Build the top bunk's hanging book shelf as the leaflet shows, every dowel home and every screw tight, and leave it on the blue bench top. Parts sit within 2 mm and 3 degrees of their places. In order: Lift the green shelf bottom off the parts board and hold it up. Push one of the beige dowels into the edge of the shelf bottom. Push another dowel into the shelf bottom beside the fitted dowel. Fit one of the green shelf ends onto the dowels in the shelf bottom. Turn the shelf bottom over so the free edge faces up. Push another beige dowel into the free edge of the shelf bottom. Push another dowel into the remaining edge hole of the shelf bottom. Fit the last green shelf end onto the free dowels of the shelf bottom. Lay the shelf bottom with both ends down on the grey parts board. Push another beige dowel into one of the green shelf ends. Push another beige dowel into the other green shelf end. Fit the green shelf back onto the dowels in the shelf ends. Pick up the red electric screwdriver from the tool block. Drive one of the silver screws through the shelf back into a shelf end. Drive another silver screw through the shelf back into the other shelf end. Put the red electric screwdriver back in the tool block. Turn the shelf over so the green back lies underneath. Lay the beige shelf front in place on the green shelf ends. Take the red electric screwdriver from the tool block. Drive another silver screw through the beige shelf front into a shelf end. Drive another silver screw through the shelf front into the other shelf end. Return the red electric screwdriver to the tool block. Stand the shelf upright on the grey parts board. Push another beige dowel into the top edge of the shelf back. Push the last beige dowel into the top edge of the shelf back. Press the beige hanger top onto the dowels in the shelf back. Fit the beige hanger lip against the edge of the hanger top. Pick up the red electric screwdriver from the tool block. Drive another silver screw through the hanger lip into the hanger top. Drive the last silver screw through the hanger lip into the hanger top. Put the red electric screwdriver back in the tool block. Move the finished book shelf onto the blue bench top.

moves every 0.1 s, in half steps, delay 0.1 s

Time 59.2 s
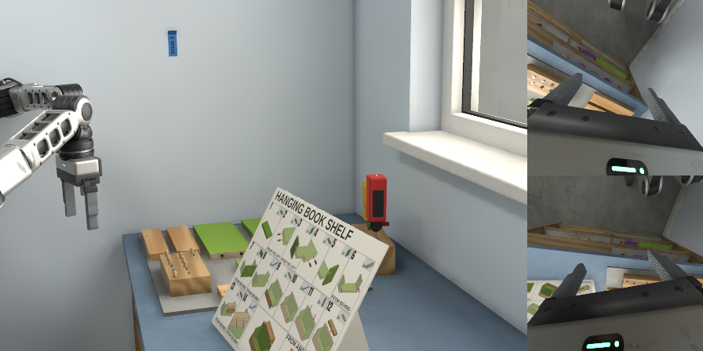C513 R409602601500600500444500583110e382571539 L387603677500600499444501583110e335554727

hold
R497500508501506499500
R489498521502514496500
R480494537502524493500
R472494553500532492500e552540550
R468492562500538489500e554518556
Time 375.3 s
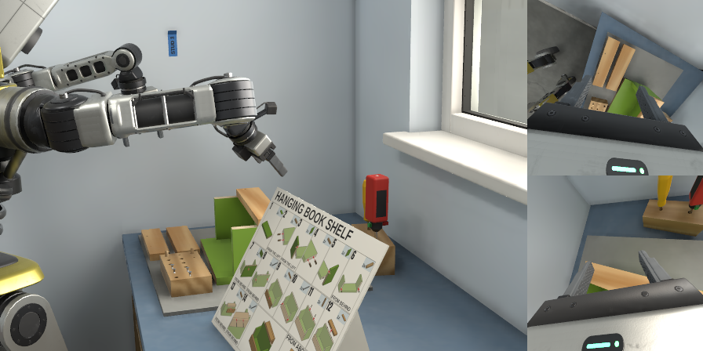C513 R509595689549569552558519421080e485544589 L421583720510599514590485541080e347547722

R605496449495518483500
R605496449495518483500
R605496449494520484500
R604496451494520484500
R602496452495518483500e501504504
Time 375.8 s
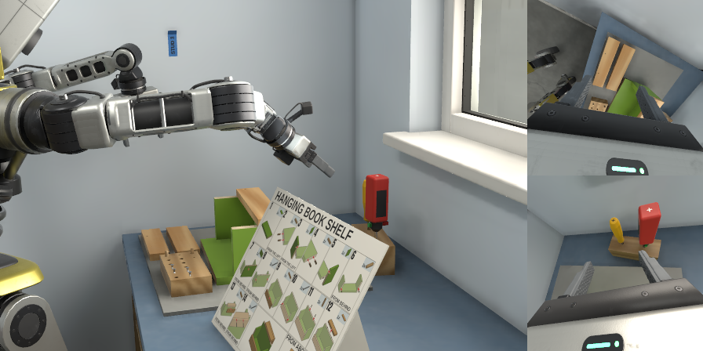C513 R538594675568563538544506411080e485545585 L421583720510599514590485541080e347547722

R594500457496516484500e501502510
R569516475498512491500
R540530493499506496500
R515524502
R504510502
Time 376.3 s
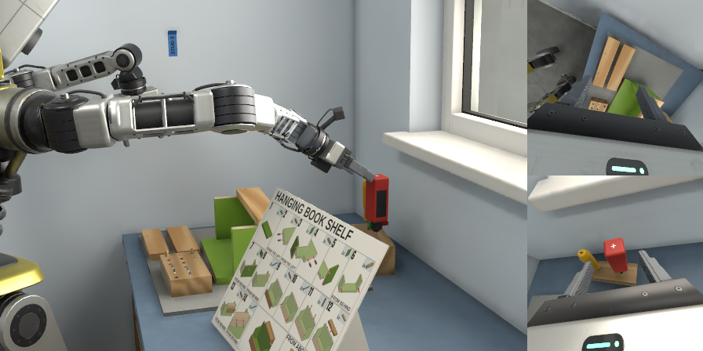C513 R557598668577558529535500406080e486547589 L421583720510599514590485541080e347547722

hold
hold
hold
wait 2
R497486500500500503500
R497476503503500506500
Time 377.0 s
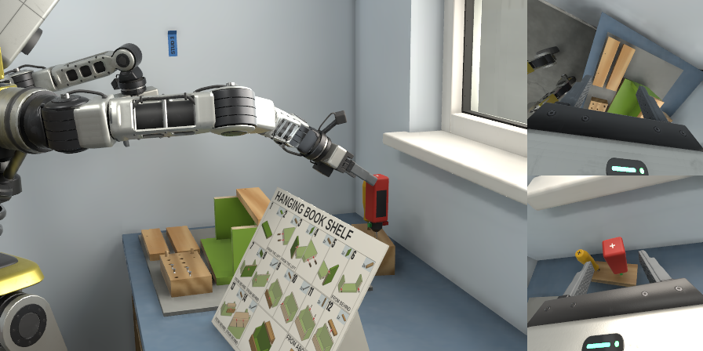C513 R557598668576558529535500406080e486547589 L421583720510599514590485541080e347547722

R504492504
R510516505
R507518505
hold
hold
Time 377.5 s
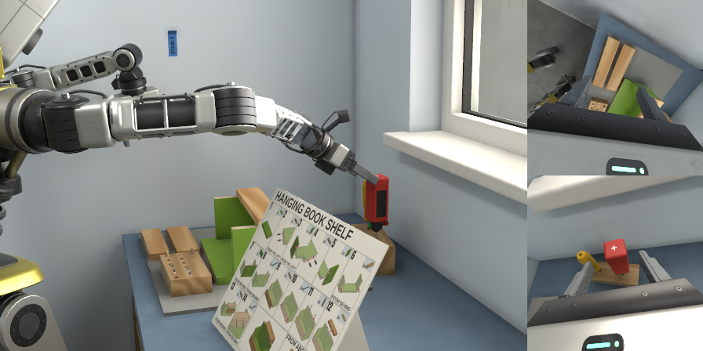C513 R558598669575559529535502406080e486547590 L421583720510599514590485541080e347547722

hold
R501502499
hold
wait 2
R506514503
R511526503
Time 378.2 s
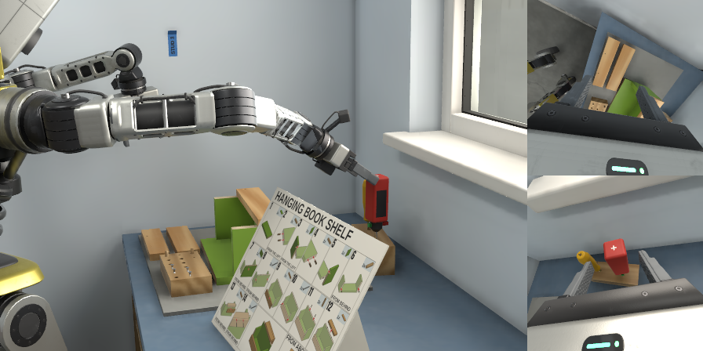C513 R558598669575559530535502406080e486548591 L421583720510599514590485541080e347547722

R515532505
R515530505
R517530506
R521528508
R526526511
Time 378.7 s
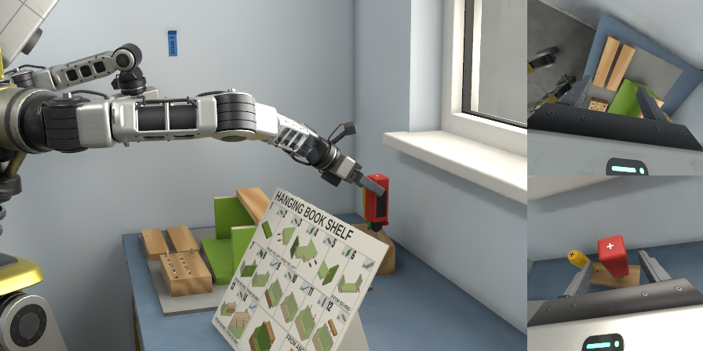C513 R562607670575559530535502406080e485552597 L421583720510599514590485541080e347547722

R528524512
R526522511
R525518510501500499500
R515512505
hold
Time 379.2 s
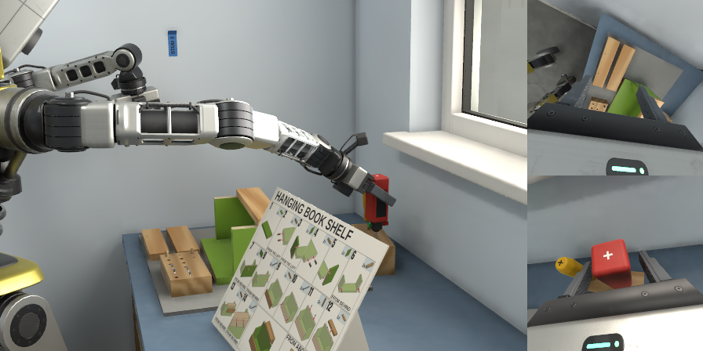C513 R569613673575558530535502406080e484557605 L421583720510599514590485541080e347547722

hold
hold
hold
R501500501500500500460
R501500501500500500460
R500500500500500500460
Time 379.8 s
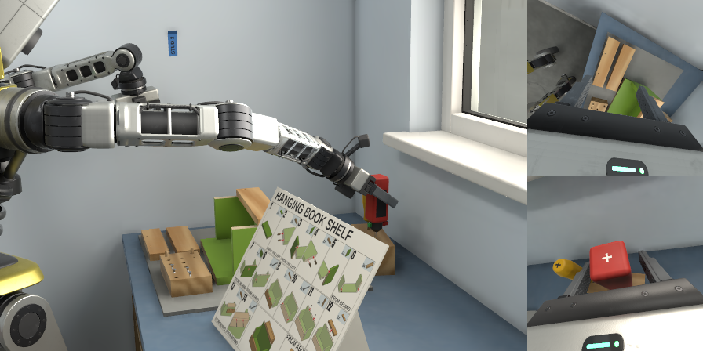C513 R570613673576558530535502406056e483557605 L421583720510599514590485541080e347547722

R500500500500500500460
R500500500500500500490
R500500500500500500490
R500500500500500500490
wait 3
R500492500
R500480500
R500462500e502474490
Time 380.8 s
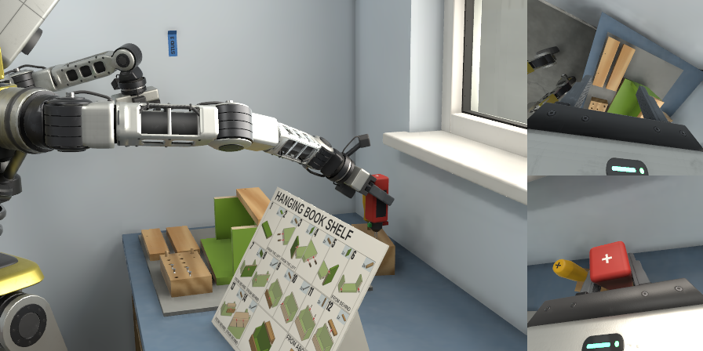C513 R570612673575558530535502406042e484556605 L421583720510599514590485541080e347547722

R499446499
R500434500
R500426500
R488428487500496500500
R467436465500488500500
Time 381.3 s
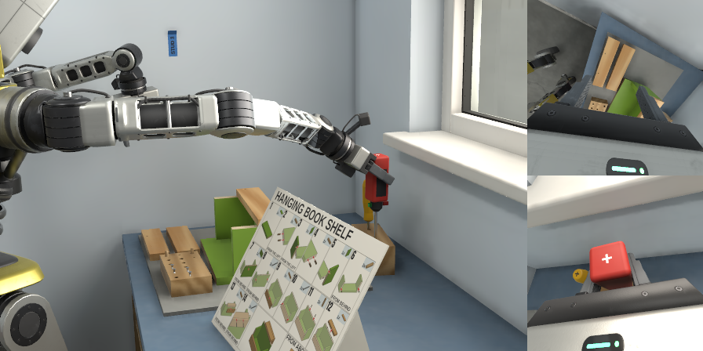C513 R569596673575558530536502407042e485547599 L421583720510599514590485541080e347547722

R449446444499482499500
R438452432499480499500
R432454429500478500500
R431454428500478500500
R431454428500476500500
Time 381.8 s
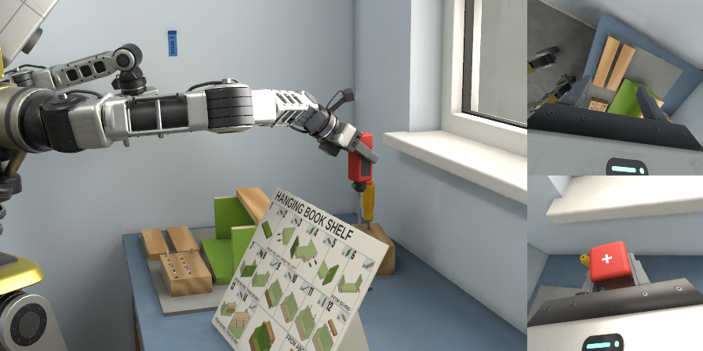C513 R554583657570558542551501414042e482545567 L421583720510599514590485541080e347547722

R431454428500476500500
R429454426500478500500
R429454426500478497500
R431454428500476497500e444548424
R431454428500476500500e445554437
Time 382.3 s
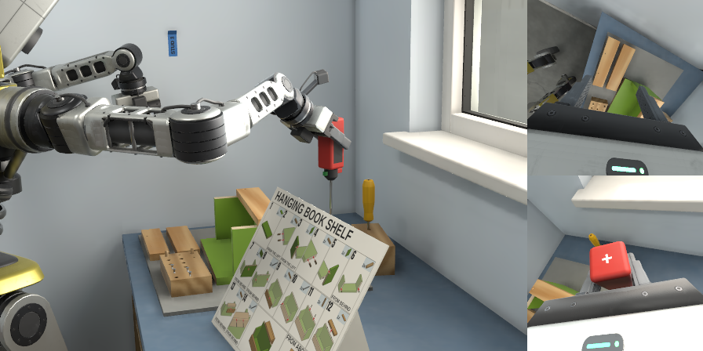C513 R536571637561557555567500426042e469555541 L421583720510599514590485541080e347547722

R436460436500480500500e451550453
R450468451500484500500
R469480469500488500500
R486492485
R497498497
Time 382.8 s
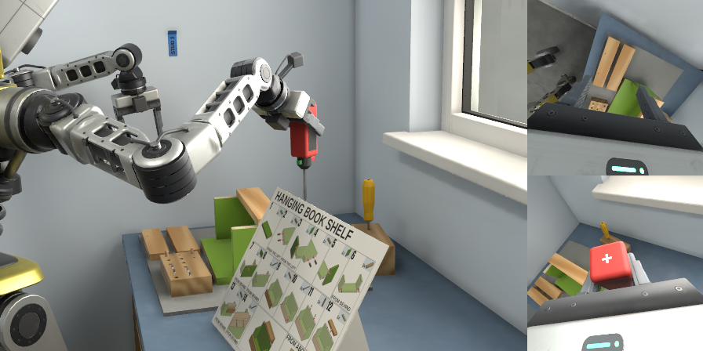C513 R523563624552557564578500437042e460563533 L421583720510599514590485541080e347547722

hold
hold
R499498501
L501500499 B500500498
R500498503 B500500497
R500498503 L503500497 B500500496
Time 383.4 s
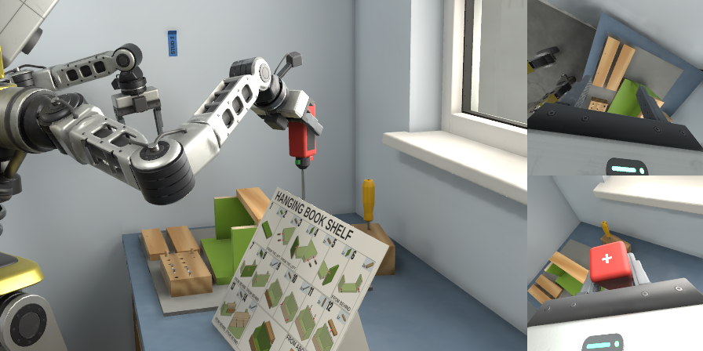C513 R523563623552557563577500437042e460563533 L422583720510599514590485541080e347547722

R498498507500498500500 L503500497500502500500 B500500495
R498498510 L504500499 B500500493
R500498511500498500500 L506500497 B500500492
R499498514500498500500 L504500496 B500500491
R498498518500496500500 L503500497500502500500 B500500489
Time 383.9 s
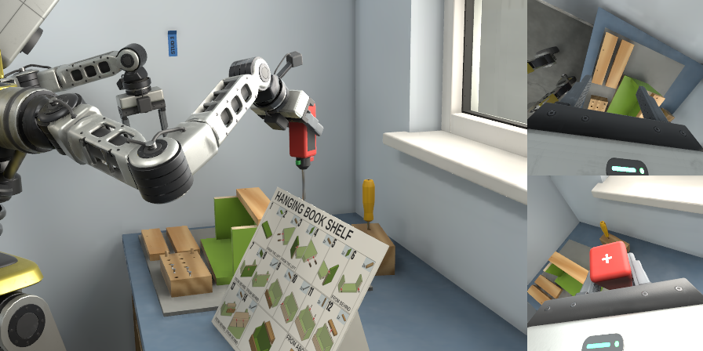C513 R523563622552557563577500436042e460561532 L425583718510599513591485538080e351547721

R498498521500496500500 L503500497 B500500488
R496498522500496500500 L504500496 B500500487
R496498528500496500500 L504500496 B500500486
R497498530500494500500 L503500497500502500500 B500500484
R496498531500494500500 L504500499 B500500483
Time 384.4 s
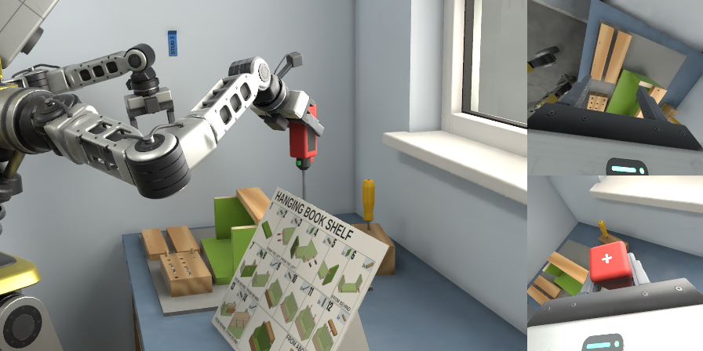C513 R523563621553557562576500435042e459558529 L432583714511599513594485532080e358547721

R496498534500494500500 L503498497 B500500482
R497498538500494500500 L503498497 B500500482
R497500541500494500500 L503500497 B500500481
R495498542500492500500 B500500480
R495498542500492500500 L501500499500502500500 B500500479
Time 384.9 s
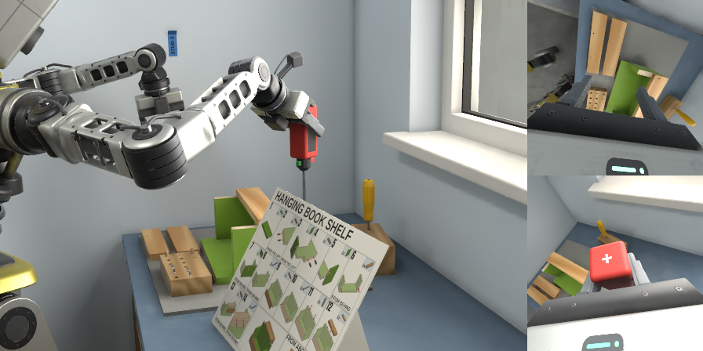C513 R523563619553558562576500434042e459554527 L440583708512599512596485525080e367546720

R495498545500492500500 L503500497 B500500478
R495498548501492499500 L503500497 B500500477
R495498548501492499500 L503500497 B500500477
R495498551500490500500 B500500477
R495498554500490500500 B500500476
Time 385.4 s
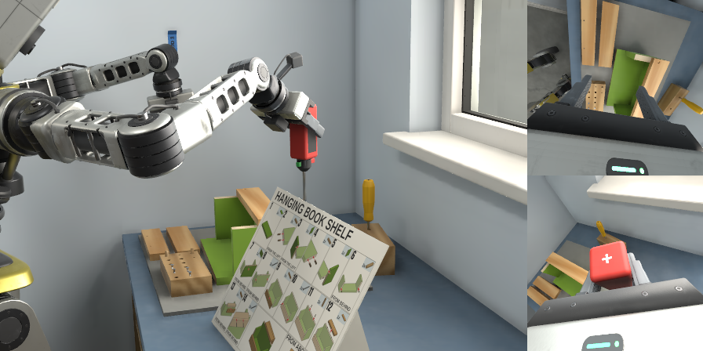C513 R523563618554557562575500434042e458549524 L448583700513599511598486516080e377546719

R495498554500490500500 L501500499 B500500475
R495498554500490500500 L500500497500502500500 B500500475
R495498556500490500500 B500500475
R493498558499490499500e524474532 B500500475
R493498558499490499500 B500500475
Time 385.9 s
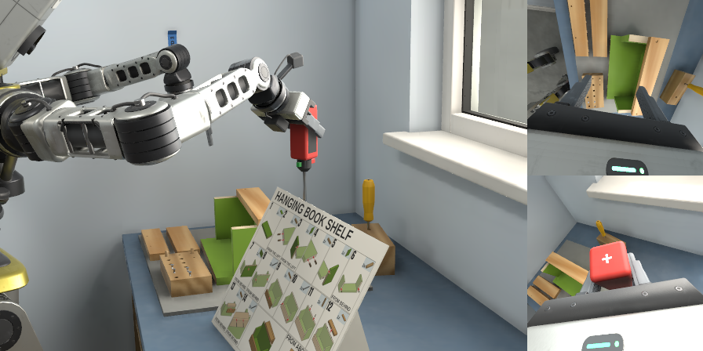C513 R523563618554558562575500434042e457543523 L456583691514599509599486506080e387546716

R495494556501490499500 B500500475
R495498556501490501500 B500500476
R495498556500490500500 B500500476
R493498558500490500500 B500500476
R496498555500490500500 B500500476
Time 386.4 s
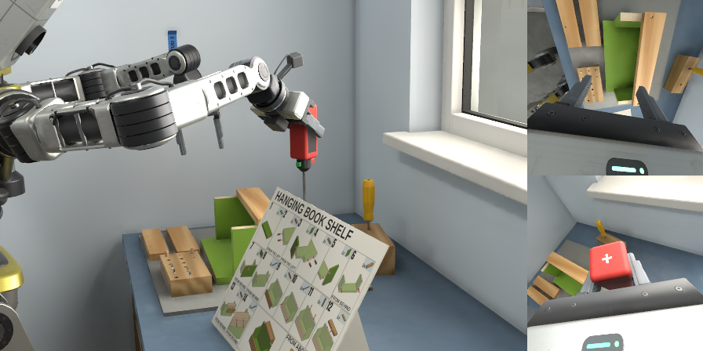C513 R523563618554558562575500434042e456539524 L463583681515599508599486497080e397546713

R495498554500490500500 B500500476
R495498554500490500500 B500500476
R495498554500492500500 L499498501 B500500477
R495498554500492500500e518484535 L498498504 B500500478
R495498554501490499500e518484535 L498500504500498500500 B500500479
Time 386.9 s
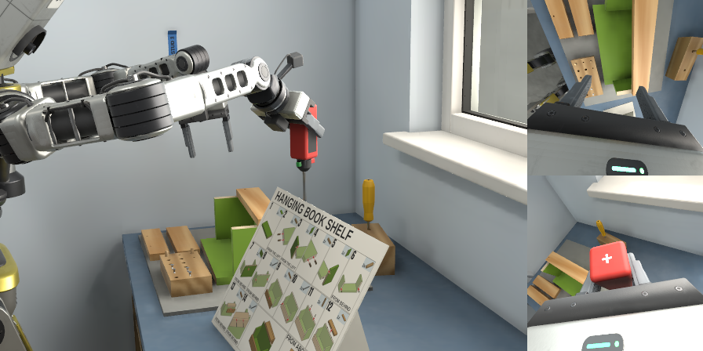C513 R523563619554558562575500434042e454536525 L469583672515599507598486488080e406546710

R495496551501490499500 L497500503 B500500480
R495498548500492500500 L497500503 B500500481
R494498546500492500500 B500500481
R495498545500492500500 L498500504 B500500482
R497498541500492500500 B500500483
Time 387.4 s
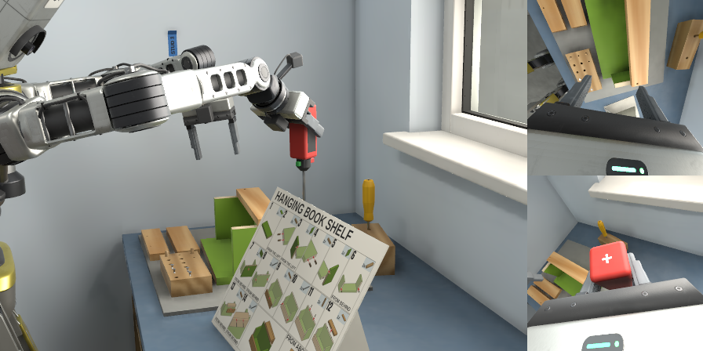C513 R523563620553557562576500435042e453534526 L473583664516599506597486481080e413546707

R497498541500492500500 L498500504499498499500 B500500485
R496498539500494500500 L498500504 B500500486
R496498537499494499500 L497500506500498500500 B500500487
R496498534499494499500 B500500488
R496498528500494500500 L497500503 B500500489
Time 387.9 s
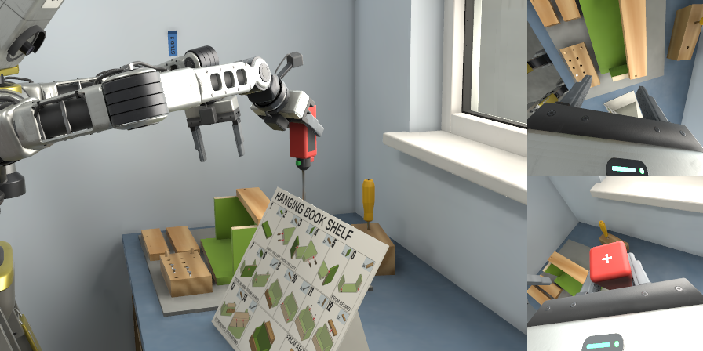C513 R523563622553558563577500436042e453533529 L476583659516599505596485477080e417547705

R497498527 L498500504 B500500490
R496498525500496500500 L497500506 B500500491
R496498522501496499500 L497500506500498500500 B500500493
R498498518501496499500 L497500506 B500500495
R499496517500496500500 L497498506500498500500 B500500496
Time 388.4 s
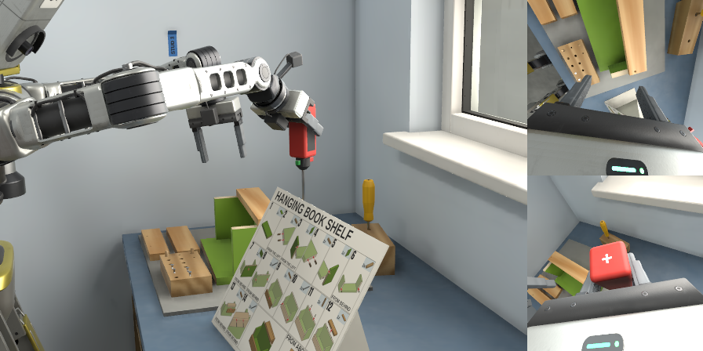C513 R523563623552557563577500436042e452533530 L477583656516599505596485475080e419547704

R497498514 L497498506 B500500497
R497500511 L498500504
R498498507 L498500504
R500498506500498500500 L498500504500498500500
R498498504 L498500504
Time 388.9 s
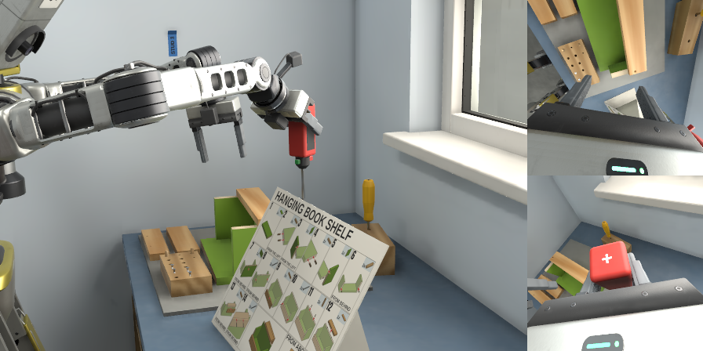C513 R523563625551557564578500437042e453533531 L476583657516599505596485475080e419547704

hold
hold
R496500501
R476508506499494501500
R453520514497490503500
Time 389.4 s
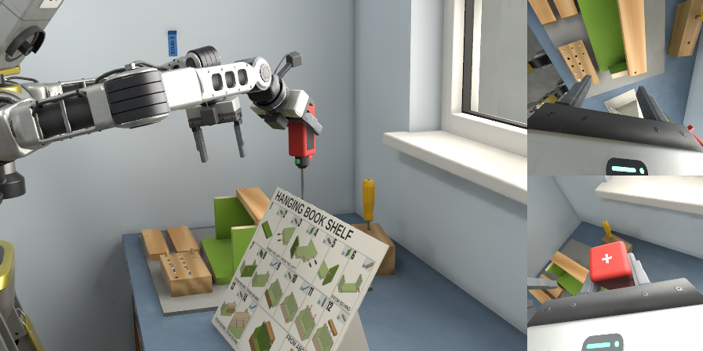C513 R522563626551558564579500438042e453533531 L476583657516599505596485476080e419547705

R428530523496484504500
R411536527494480505500
R404542529493478507500
R404542529493478507500
R404540529495480507500e500500500
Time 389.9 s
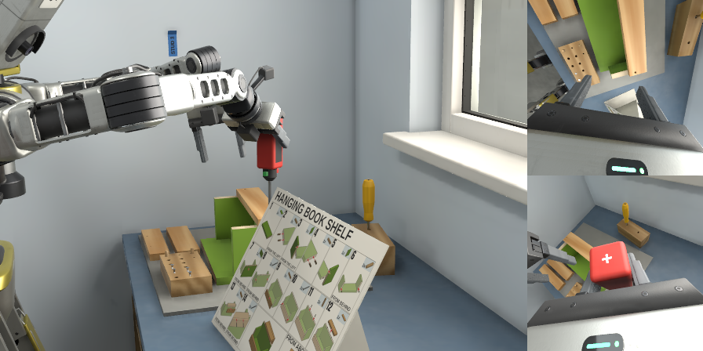C513 R500573633537563568588501452042e452535529 L476583657516599505596485476080e419547705

R404540529495480507500e501496504
R404540529494478505500
R404540529493478507500
R404540529493478507500
R404542526493478507500
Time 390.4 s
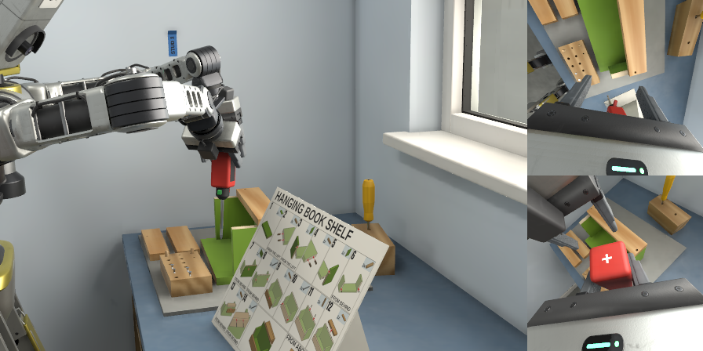C513 R475584641519568570595504470042e453536532 L476583657516599505596485476080e419547705

R408542525494480505500
R417540522494482505500e513508532
R446540515496488504500e510508526
R476540506500494503500e507514513
R494526500
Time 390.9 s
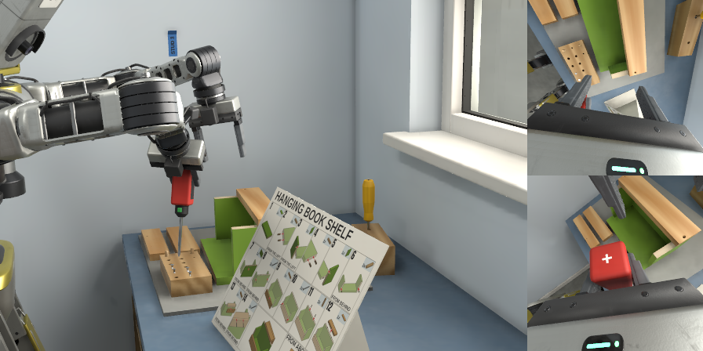C513 R455595646506572569598507484042e456539538 L476583657516599505596485476080e419547705

R501508499500500500500
hold
hold
hold
hold
hold
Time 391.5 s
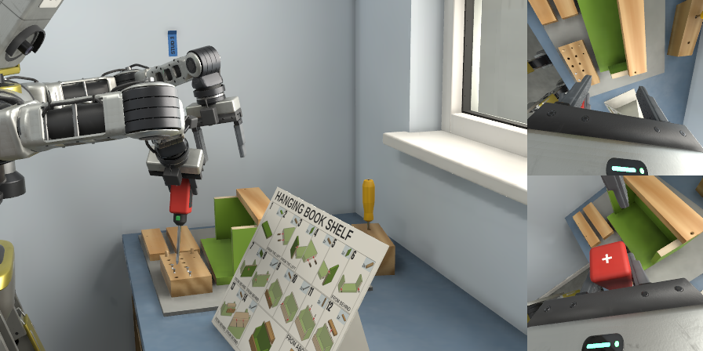C513 R455598646505572569599507485042e457539539 L476583657516599505596485476080e419547705

R499512496
R500526492500502500500
R499530490
R499522493
R497516494
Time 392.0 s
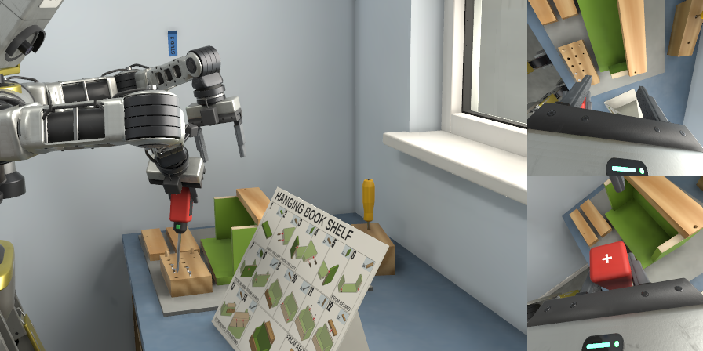C513 R455603645506572569598507484042e457543538 L476583657516599505596485476080e419547705

R499512496
R500510497
R499508499
R499504499
hold
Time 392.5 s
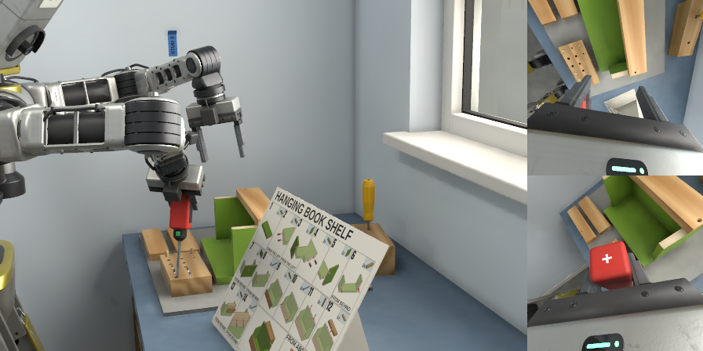C513 R455606644506572569598507484042e457545537 L476583657516599505596485476080e419547705

hold
hold
R503504506494500503500 L493504498493500504496
R505510512488500505500 L485508495484498512500
R508514514487500507500e508484539 L476512492472496520500
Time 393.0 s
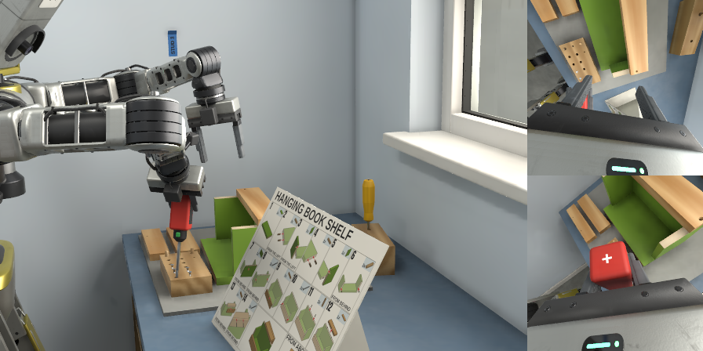C513 R455607645504575566598509483042e458544540 L475584657512599499597488477076e419548706

R509514513487502507500e507486537 L468514489464496525500
R508512512487502507500e506490533 L460518486458496531500
R507510510488500505500e504494528 L455520484452496533500
R505506506e502496517 L460516486453496532500
R501504501497500500530 L467512487462498527500
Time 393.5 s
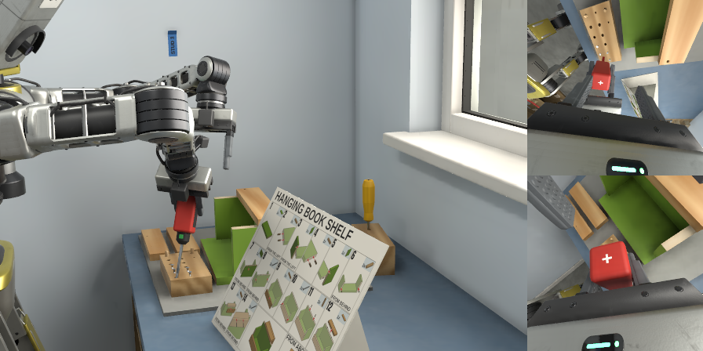C513 R457611649501581559598513482042e459542548 L465588653486591461598507482076e414560711

L478518491474498519500
L487524495485498511500
L494518497494500505500
R499498499 L499506499
R500486489
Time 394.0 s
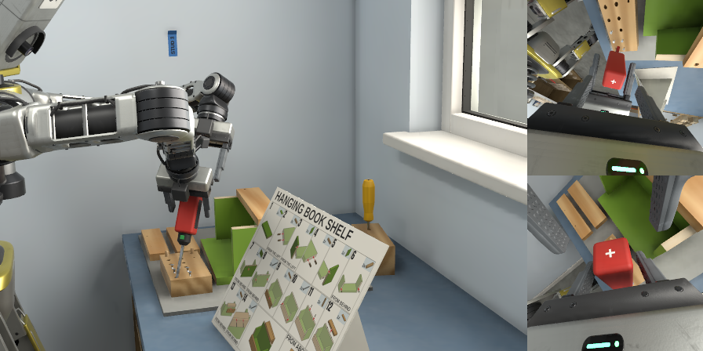C513 R457611648501581558598512482072e459542548 L461592652478583449597514481076e412565712

R499470479
R498456472
R500446467
R505436458497500500500
R514432444494500500500
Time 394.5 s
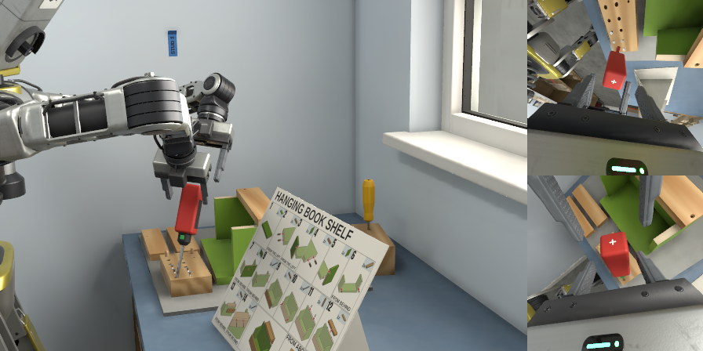C513 R457598640501582558598512481072e456536538 L461592652478583449597514481076e412565712

R531448425487500498500
R546472408480502496500e471482442
R556484402479502495500e470486446
R558486400478502493500
R558486398475504493500
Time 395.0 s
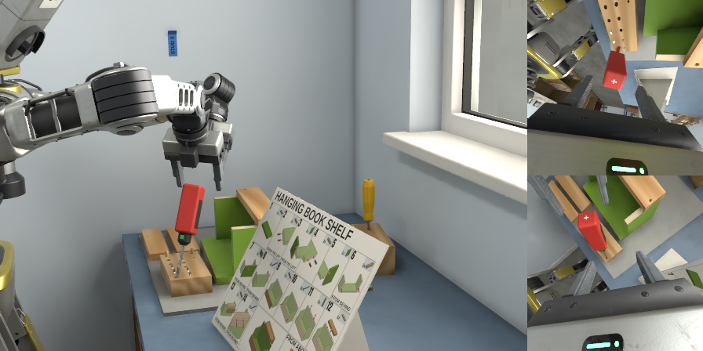C513 R469589616506589545598505479072e448532523 L461592652478583449597514481076e412566712

R558486398475504493500
R558486398476502495500
R558484398476502495500e477492472
R558484398475504493500
R558484398475504493500
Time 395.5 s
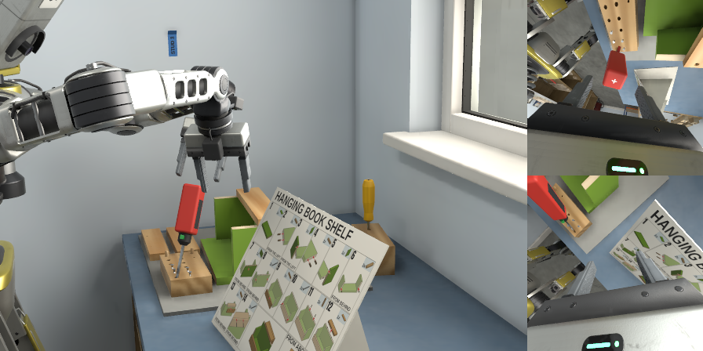C513 R484585589512596524597494476072e441531514 L461592652478583449597514481076e412565712

R558484398476504495500
R556484402476504495500
R547486418479502495500
R535490441485502495500e494492497
R520494465
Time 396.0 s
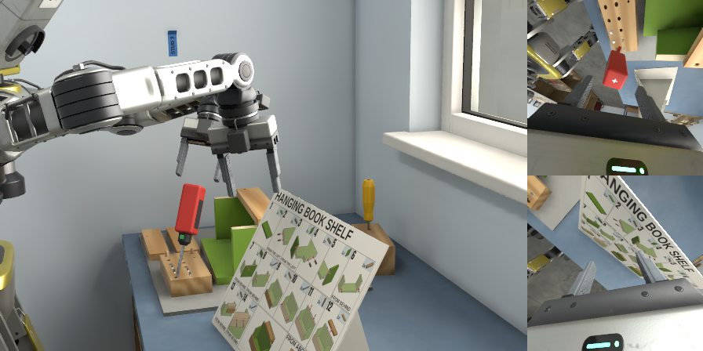C513 R497581566516599506596486476072e438531511 L461592652478583449597514481076e412565712

hold
hold
hold
hold
hold
hold
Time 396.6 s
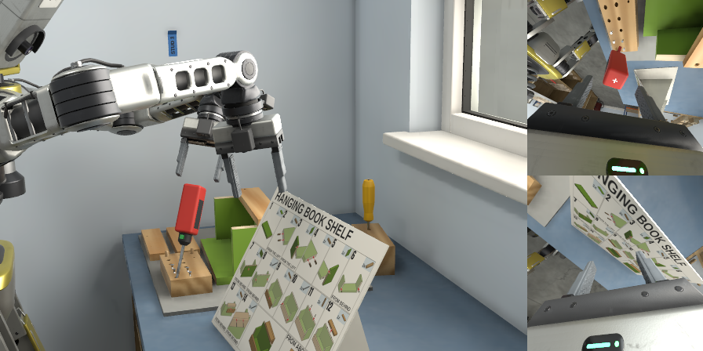C513 R498580565517598505596485476072e438531511 L461592652478583449597514481076e412565712

L499508496499506499500
L496516493496514496500
L495526491497518494500
L495530488497514494500
L491542484499508499500
